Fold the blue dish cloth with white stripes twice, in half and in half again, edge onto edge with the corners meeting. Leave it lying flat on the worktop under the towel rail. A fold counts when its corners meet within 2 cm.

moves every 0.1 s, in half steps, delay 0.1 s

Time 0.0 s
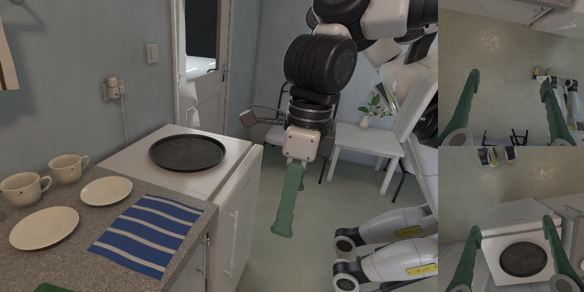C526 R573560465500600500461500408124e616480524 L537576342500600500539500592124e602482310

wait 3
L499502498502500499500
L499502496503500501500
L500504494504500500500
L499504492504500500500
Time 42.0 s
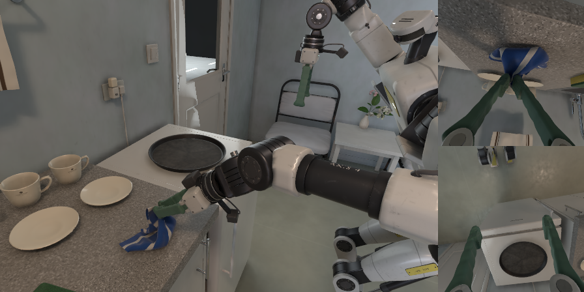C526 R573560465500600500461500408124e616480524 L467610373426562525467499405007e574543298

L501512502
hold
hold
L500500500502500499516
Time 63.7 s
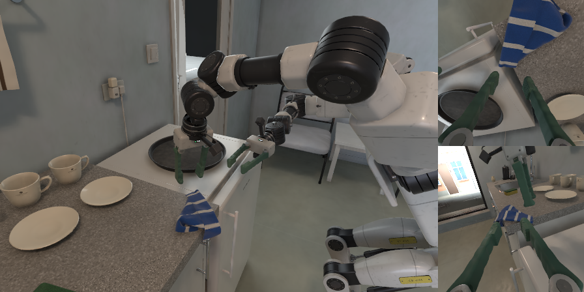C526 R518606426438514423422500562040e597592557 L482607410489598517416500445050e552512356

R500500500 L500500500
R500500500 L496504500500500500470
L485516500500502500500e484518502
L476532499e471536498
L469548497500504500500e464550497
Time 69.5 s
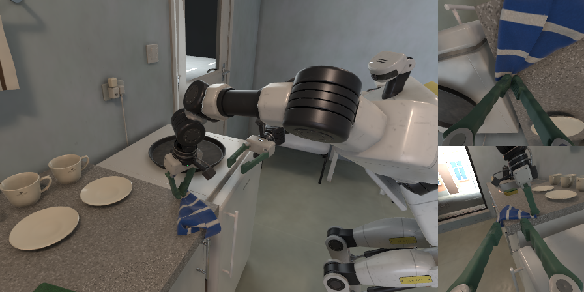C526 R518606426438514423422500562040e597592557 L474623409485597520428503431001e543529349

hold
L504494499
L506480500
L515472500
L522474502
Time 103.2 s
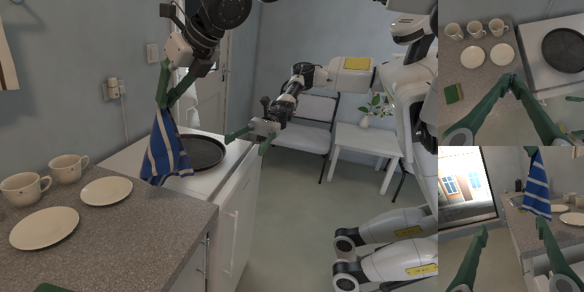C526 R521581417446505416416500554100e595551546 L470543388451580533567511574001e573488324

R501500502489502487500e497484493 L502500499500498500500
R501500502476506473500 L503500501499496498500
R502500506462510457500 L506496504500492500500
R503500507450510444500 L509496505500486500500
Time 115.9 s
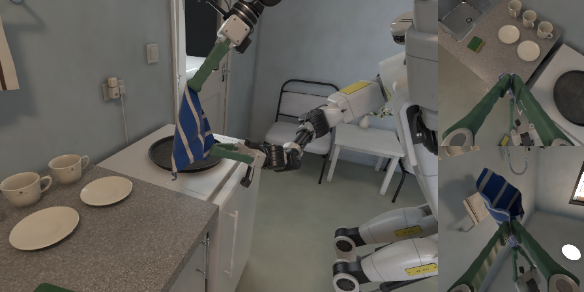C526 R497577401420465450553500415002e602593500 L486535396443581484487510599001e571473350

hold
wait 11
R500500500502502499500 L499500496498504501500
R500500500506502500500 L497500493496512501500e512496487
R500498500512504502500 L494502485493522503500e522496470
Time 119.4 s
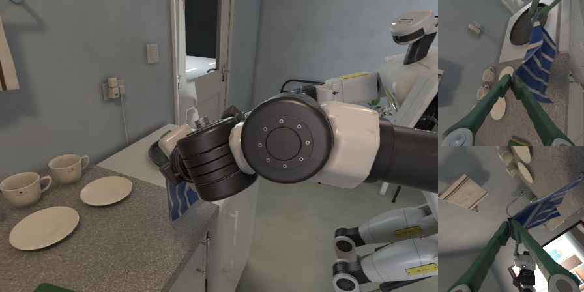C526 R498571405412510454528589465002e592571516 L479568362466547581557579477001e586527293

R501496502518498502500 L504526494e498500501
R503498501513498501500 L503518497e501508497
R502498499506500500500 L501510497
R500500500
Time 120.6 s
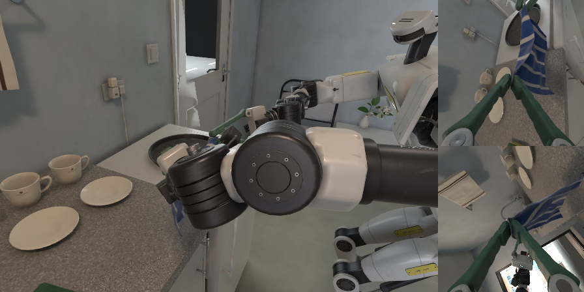C526 R498571405412514455528592472002e592568516 L479571361467547581557579477001e586527293

hold
hold
hold
hold
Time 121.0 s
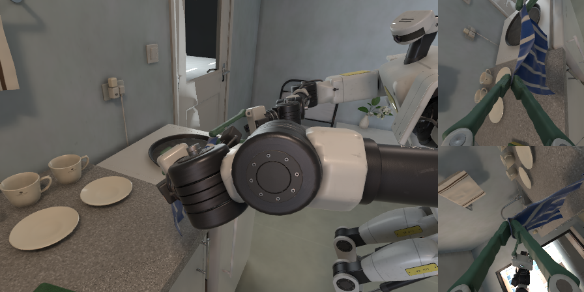C526 R498571405412514455528592472002e592568516 L479571361467547581557579477001e586527293

hold
hold
hold
hold
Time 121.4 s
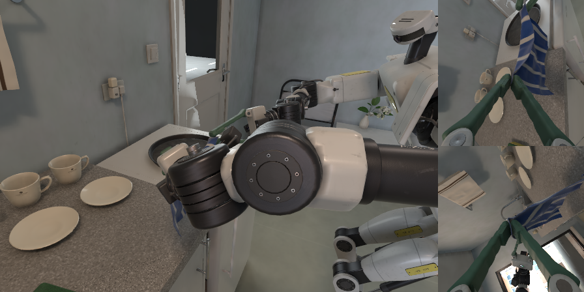C526 R498571405412514455528592472002e592568516 L479571361467548581557579477001e586527293

hold
hold
hold
hold
hold
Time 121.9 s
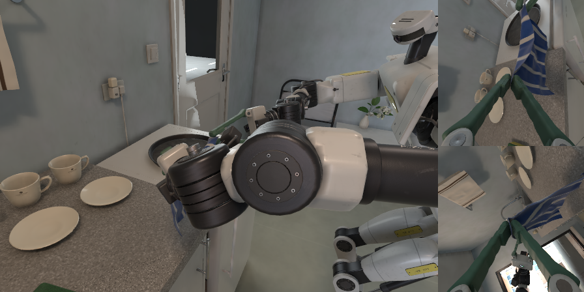C526 R498571405412514455528592472002e592568516 L479571361467547581557579477001e586527293

hold
hold
hold
hold
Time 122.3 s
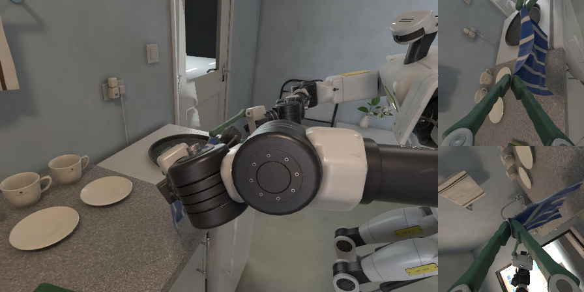C526 R498571405412514455528592472002e592568516 L479571361467547581557579477001e586527293

hold
hold
hold
hold
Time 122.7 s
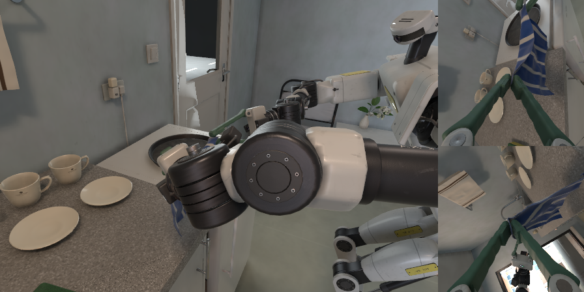C526 R498571405412514455528592472002e592568516 L479571361467547581557579477001e586527293

hold
hold
hold
hold
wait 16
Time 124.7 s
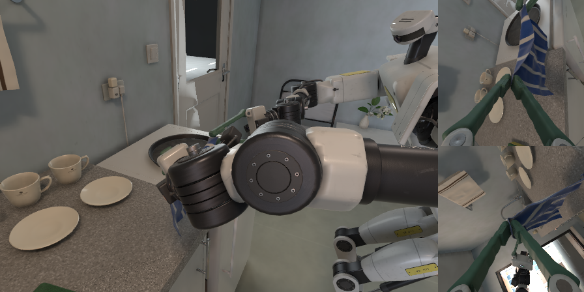C526 R498571405412514455528592472002e592568516 L479571361467547581557579477001e586527293

hold
hold
hold
hold
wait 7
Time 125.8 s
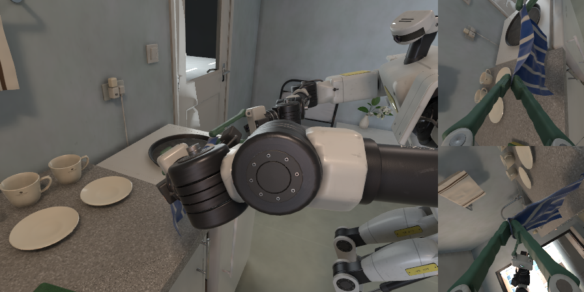C526 R498571405412514455528592472002e592568516 L479571361467547581557579477001e586527293

hold
hold
hold
hold
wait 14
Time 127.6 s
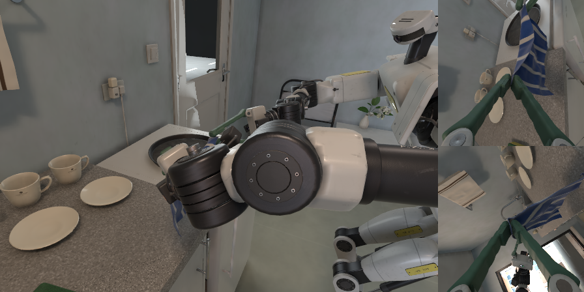C526 R498571405412514455528592472002e592568516 L479571361467547581557579477001e586527293

hold
hold
hold
hold
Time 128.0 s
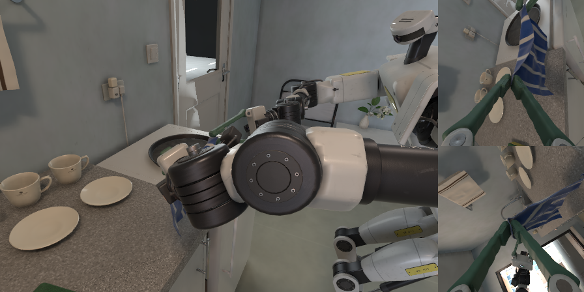C526 R498571405412514455528592472002e592568516 L479571361467547581557579477001e586527293

hold
hold
hold
hold
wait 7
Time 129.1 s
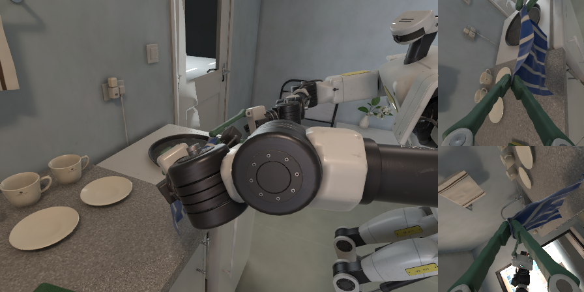C526 R498571405412514455528592472002e592568516 L479571361467547581557579477001e586527293

hold
hold
hold
R497508497497500499500 L497508497501500497500
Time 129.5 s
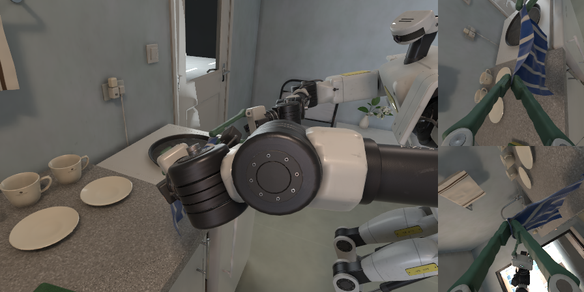C526 R498571405412514455528592472002e592568516 L479571361467547581557579477001e586527293

R494518496495500498500e504524490 L493516494500498494500
R489528494492502497500e510542483 L487524490499496492500
R484534493489502494500e511542479 L484526487500494489500
R483538494487502494500e513540478 L482530488499492486500
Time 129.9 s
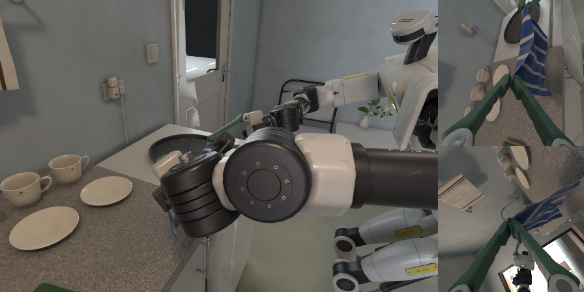C526 R495577404412514455531589467002e593575512 L477576359468550581562575479001e583527295

R480540497487502494500 L477534492499492486500
R478540504490502496500 L477538501500494489500
R476540510492502497500 L476540505500494494500
R476538510498502501500 L475536508
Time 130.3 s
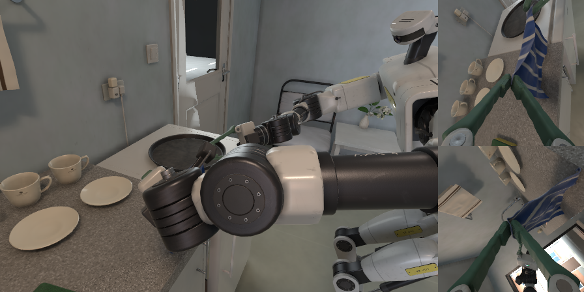C526 R490586404412513455534585459002e596581509 L472584359468553579569570481001e577526298

R476534510501500504500e506516489 L476534510498500501500
R474534515501500504500e507516491 L475534512497502503500
R473534519503500503500 L472532515498502505500
R471532520504500505500 L471532518500502504500
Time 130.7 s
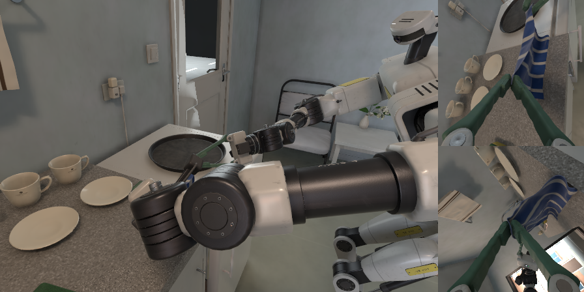C526 R485593407411512455531586461002e597583507 L466591362468554578568570479001e570527303

R471534520504502505500e506514487 L472534517500502504500
R472534517509502505500e509514484 L474536517497504510500
R478534515513500506500e507512484 L477536513497506514500
R488538509517498506500e507512484 L488542507497510519500
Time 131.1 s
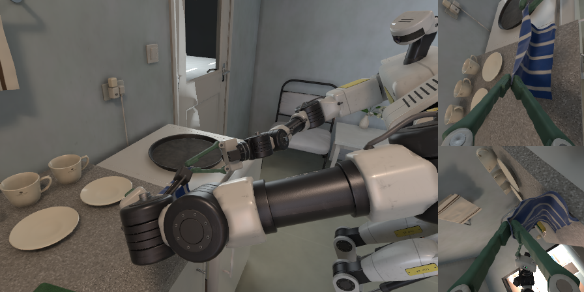C526 R479601411411511457527590466002e598586504 L460599365468553579562574475001e564531308

R499544503519500505500e507514486 L500548500495512521500
R507538497517500506500e506514489 L509542494495510519500
R512528493517500506500e507512495 L514532492496508517500
R517518493515500505500 L517520493497508514500
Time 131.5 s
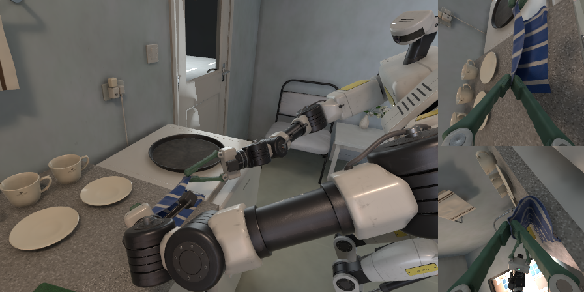C526 R480609411410513458523595479002e600589502 L462608365467551580549581468001e563536308

R517514493510500503500 L519516493498506512500
R509508496504498500500 L511508496
hold
R500500500
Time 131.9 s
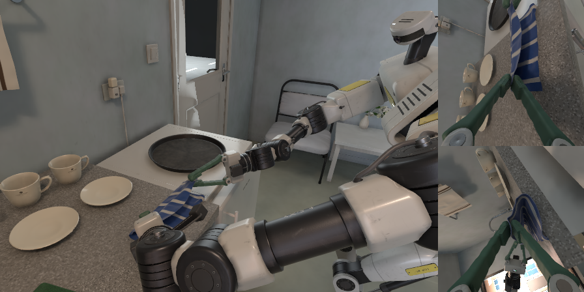C526 R482611410410514458522596484002e600590502 L464610364467550580544583466001e564537306

hold
hold
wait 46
R504506499503500501500 L504508499497504503500
R507512497508500503500 L507516495494506507500
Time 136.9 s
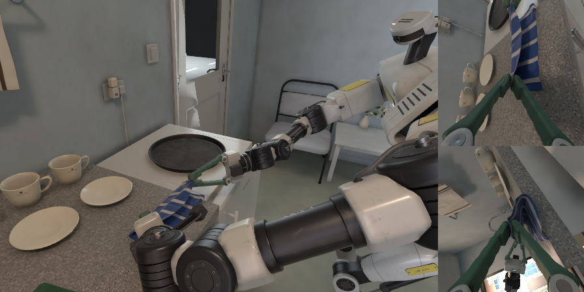C526 R482611410411514458522596484002e600590502 L464611364467550580543583466001e564537307

R511516496510500503500 L508522493492506507500
R512516493510498503500 L508524493491506510500
R512516493510498503500 L510524494491508510500
R511514496508498503500 L510520494492506507500
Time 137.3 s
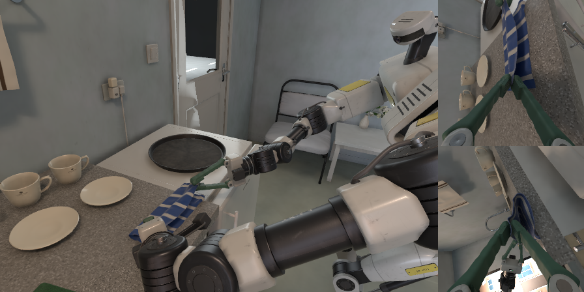C526 R484614409411515458520598491002e600591502 L466616362468553578536584458001e564537307

R507510497507500502500 L507516495495504504500
R504508499504500500500 L503510497497504503500
L501506497
hold
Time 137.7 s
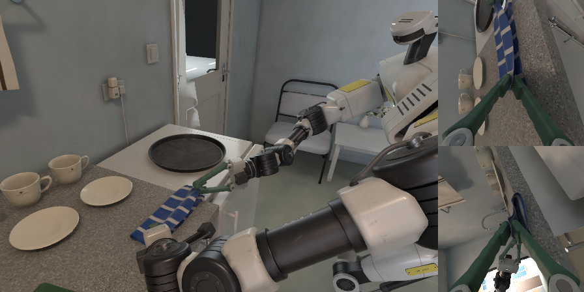C526 R486617408411516458519598496002e601591502 L467619361468554578531583454001e564537307

L500500500
hold
R502500499
hold
R500500500
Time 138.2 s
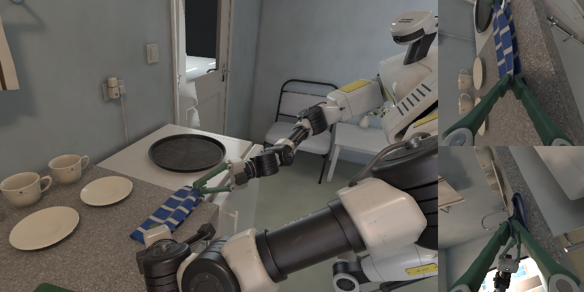C526 R486617408411516458519598496002e601591502 L467619361468555578531583454001e564537307

hold
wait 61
R500498500501500502512 L500496500500500500513
R500496500 L500490500
R503494501500500500500 L501492497
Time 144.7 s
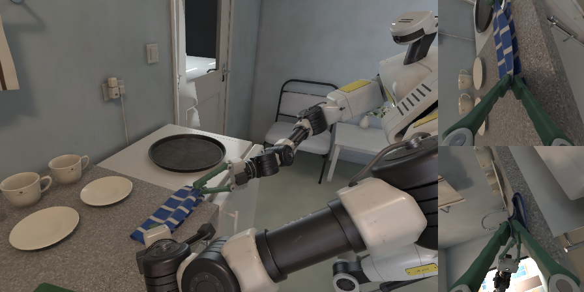C526 R486616408410515458519598496002e601591502 L467618361468555578531583454005e564537307

R505492502 L503494497
R510494504 L504496490
R518498508 L508494482
R524498512 L510490477
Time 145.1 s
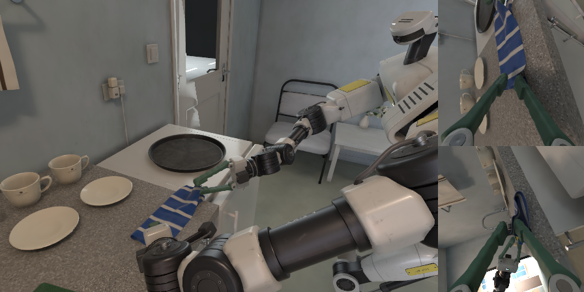C526 R488615409410515458519598496014e600591506 L468617359468555578531583454014e565536305

R530496516500500500504 L512488471500500500504
R537496518 L516488464
R542496520500500500507 L517486461500500500540
R541494516505498502500 L511478472
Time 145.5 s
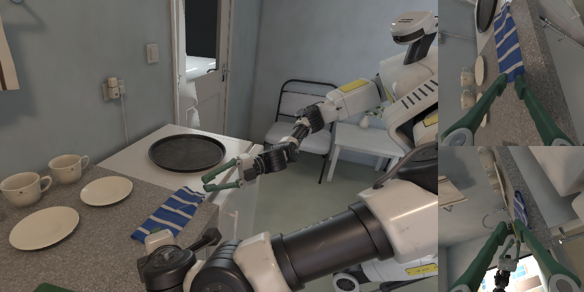C526 R495614412411516458519598496020e602594515 L471614352468554578532583454022e570535302

R535494512511496506508e496488534 L508472488499498496500
R526494507516496509500 L504470500497490482500
R521496505521496509500 L503470507496480469500
R522496500521496511510 L506470509495476461500
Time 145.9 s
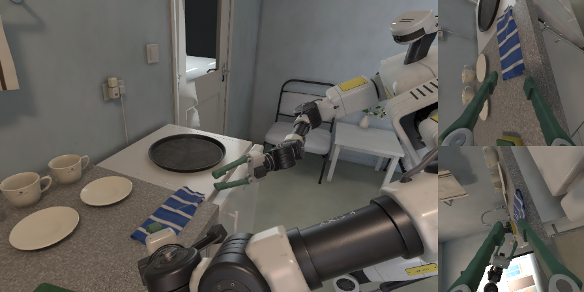C526 R503613415411516458514599506029e600591521 L472608350469558575541580456054e572528301

R525496499530494516500 L505468517494466451500
R527494498543492522515 L504470533490454442500
R528494495553490526500 L503474546488446438500
R528494489559488528519 L503480551486442439500
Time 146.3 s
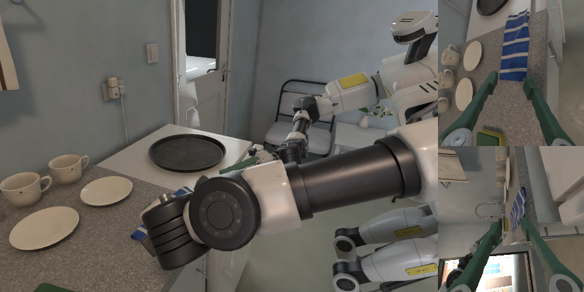C526 R508612414411515457500594533051e597582523 L474601355473573563579554471054e570515308

R525496486561488530500e473428485 L501488551484438444500
R521496483562488531500e477432479 L499492552484436448500
R515498488545492521500e492480490 L501496536488454464500
R507500495518498508500e509530505 L500498515494482485500
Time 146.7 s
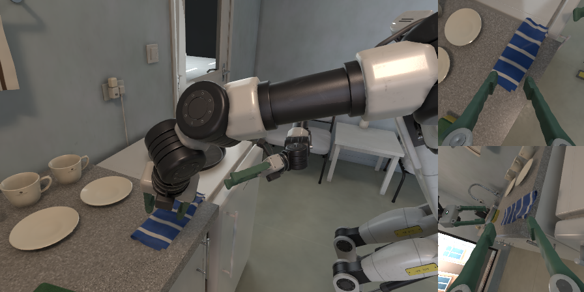C526 R514611411411514456476567570065e593571520 L474599367482588544598515510054e562504321

Re517552510 L501498502
Re521554509
Re523554508
Re524552506
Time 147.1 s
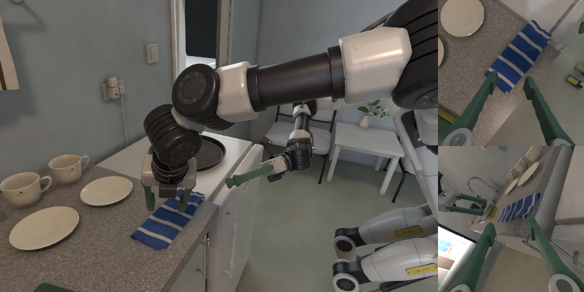C526 R514611411411515456475564573065e597583522 L474598367483589542598512514054e562504322

Re524552501 L499500503
Re526552500
Re529552497
Re530550495
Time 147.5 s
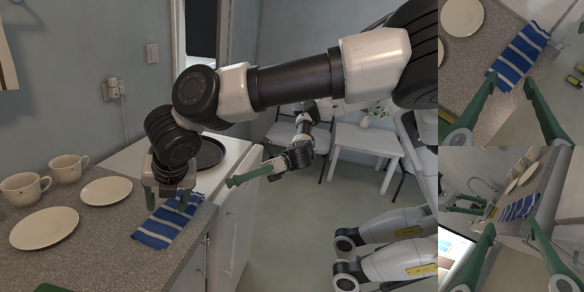C526 R514611411411515456475564573065e603594522 L474599367483589542598512514054e562504322

Re530550490 L500500500
R502500499506498504512e526540490 L500500504499492496500
R507500491527494515500 L499500524490466480500
R510498483549490526523 L498500544482440466500
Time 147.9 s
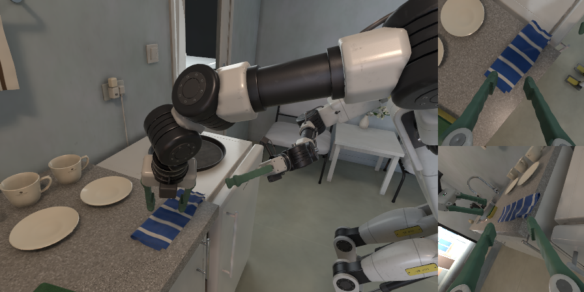C526 R514611411412515456473560575065e607601520 L474598368484590540598509520054e560503326

R508500482555490530500 L496504555479428463500
R507502480552492527522 L494506556476424466500
R505504479543492522500 L495510552474424472500
R501502480535494518500 L493510548474428478500e449516617
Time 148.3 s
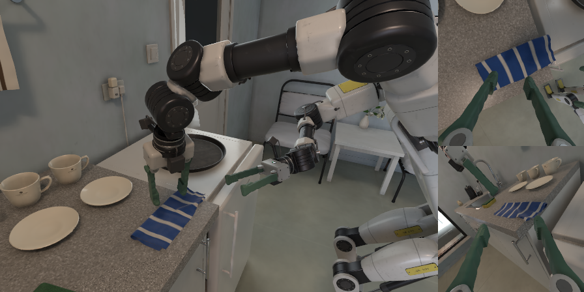C526 R516611406412514455458519589096e600590518 L473599380493598517573493568054e549500349

R498504490523496510500 L494508535481448486500e460530583
R497502493512498504500 L495508521488470492500e471538546
R498502494508498503500 L496506512490478496500e471554529
R500500494505498502503 L498504507492484497500e476550520
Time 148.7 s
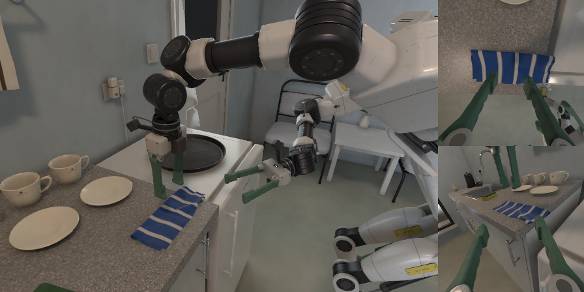C526 R516611404412514455455502589096e598587516 L472601387499600502544498590054e541509362

hold
L501500502
R502500499
R502500499
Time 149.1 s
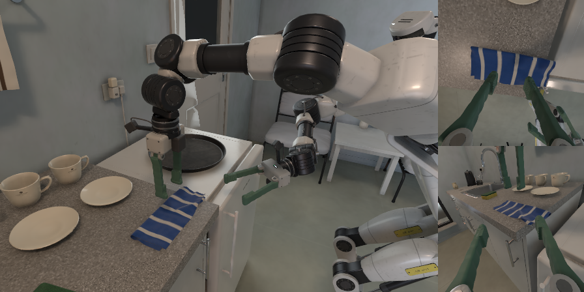C526 R516611404412514455454500589099e598587516 L472601388500600500539500592054e540512363

hold
hold
hold
hold
L511516496500500500474
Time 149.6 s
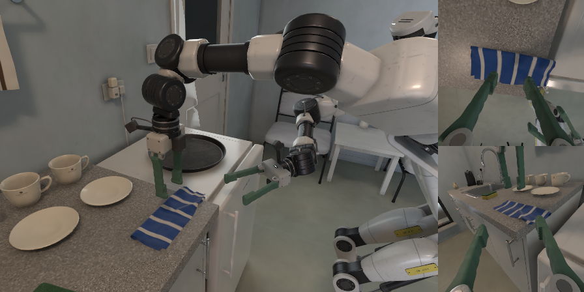C526 R516612404412514455454500589099e598587516 L472601388500600500539500592054e540511363

L522536491e507500463
L525558486
L523570489
L517564493
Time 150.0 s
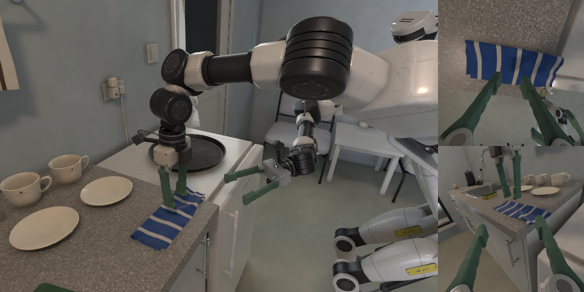C526 R516611404412514455454500589099e598587516 L477613385500600500539500592029e540515355

L506548498
L500532500
L502524499
L500516500e497518493
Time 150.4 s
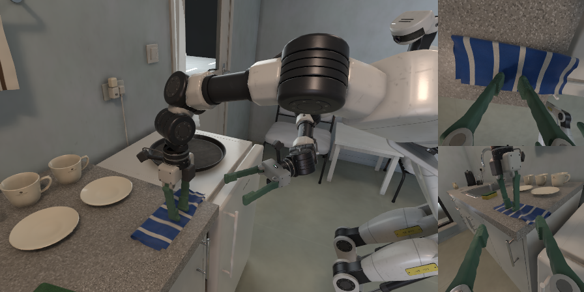C526 R516612404412514455454500589099e598587516 L478621385500600500539500592028e539519353

L500512500e498514494
hold
hold
hold
hold
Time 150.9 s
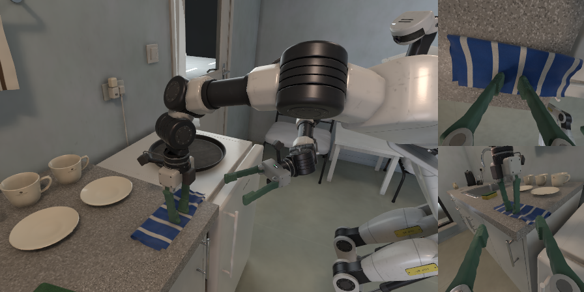C526 R516611404412514455454500589099e598587516 L478623385500600500539500592028e539520353

L499500498500502500500
L499500496500504500500
L498500494500506500500
L498500494500506500500
L499502496500504500500
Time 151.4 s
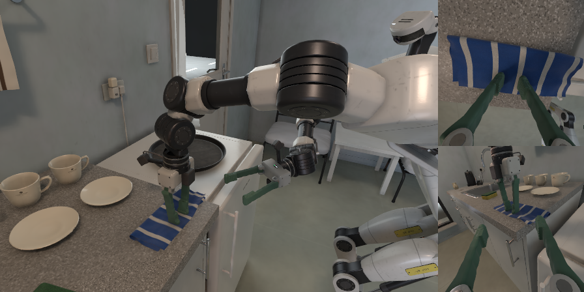C526 R516612404412514455454500589099e598587516 L477623384500600500543500590028e539520353

L497502497500504500500
hold
L500500500
hold
hold
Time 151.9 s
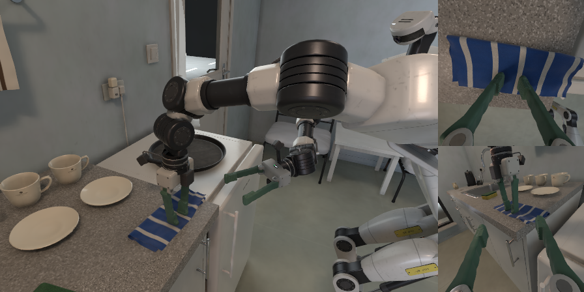C526 R516612404412514455454500589099e598587516 L477623384500600500545500589028e539520353

L500490500
L499478498500500500490
L498472490502500506490
L496474478506500509492
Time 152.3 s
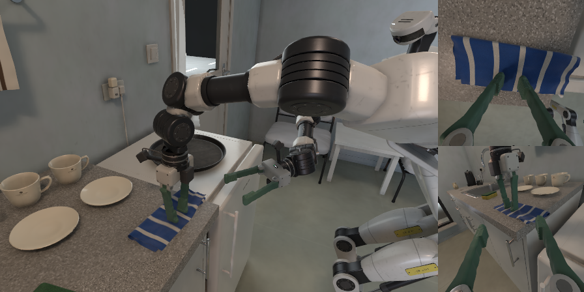C526 R516612404412514455454500589099e598587516 L477619383498600500545500590028e540518350

L491478461508500514500
L485486446509500518500
L485498439509500518500
L484508444509500518500
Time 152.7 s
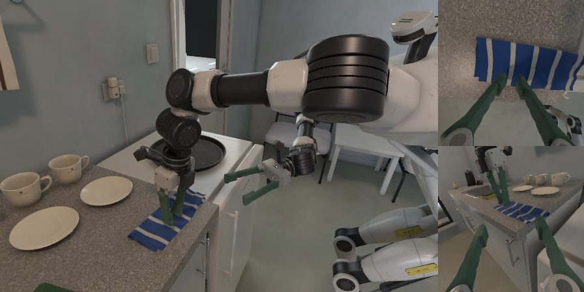C526 R516611404412514455454500589099e598587516 L474616372487599507545500589020e547518334

L489516461508500514500
L494524479506500510500
L497524493
L499522498
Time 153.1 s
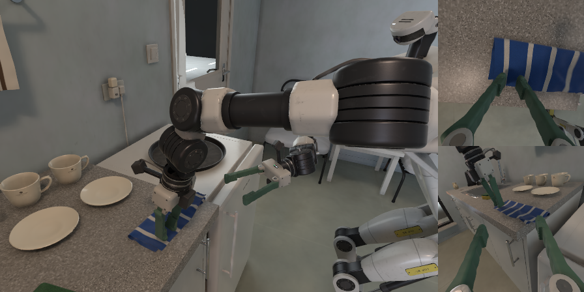C526 R516612403412514455454500589099e598587516 L472620366479597511545499589020e551522325

L500514500
L500508500
L500504500
hold
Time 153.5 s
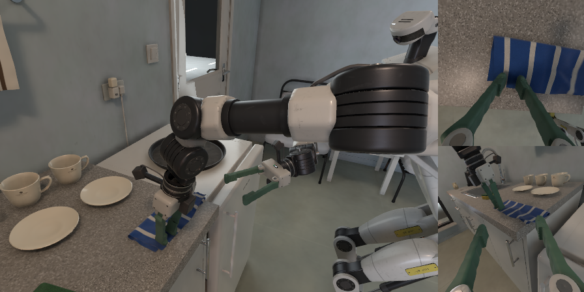C526 R516611404412514455454500589099e598587516 L472623366479597511545500589020e551523325

hold
L497500497499502503500
L496500495
L495500493500504500500
L493500494500506500500
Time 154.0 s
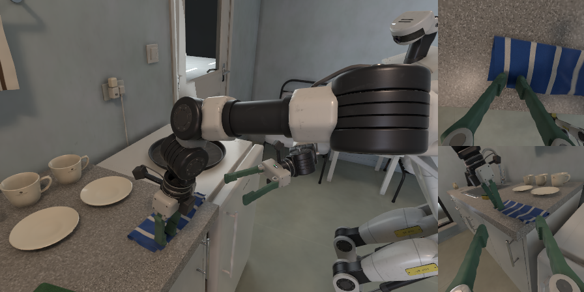C526 R516611404412514455454500589099e598587516 L472622365478597511546500589020e551523325

L493502494498504501500
L494502496498504501500
hold
hold
